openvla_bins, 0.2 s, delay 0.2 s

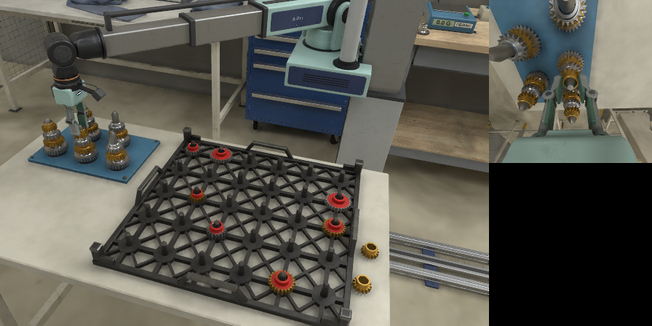R -474 -104 1129, -4 80 60, -28 57 -78, 28. Base. Camera 736, 4 -80 -60

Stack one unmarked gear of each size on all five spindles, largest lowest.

128 128 128 128 128 128 120 128 128 128
